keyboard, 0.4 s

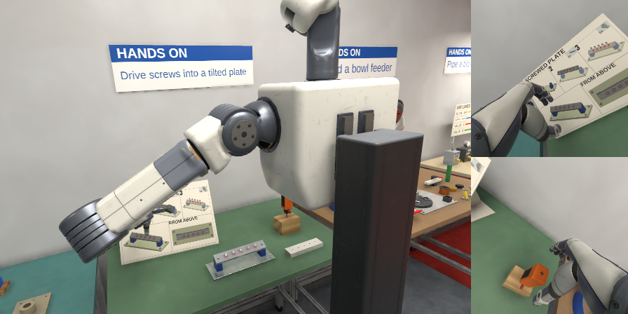R 212 442 1192, -1 100 0, -41 0 91, 96, tips 15 -10 124, 21 104 124, 4 105 125, -12 105 122, -27 98 105. L -375 507 944, -16 91 39, 32 42 -85, 50, tips 15 -14 124, 23 -79 126, 6 -79 125, -10 -40 66, -21 -39 59. Base. Camera 701, -1 26 97, 100 5 0

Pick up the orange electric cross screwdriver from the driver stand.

R> d2 f32 s1 l1 x30 thumb 0 8 0 index 0 -9 0 middle 0 -10 0 ring 0 -14 0 little 0 -7 3
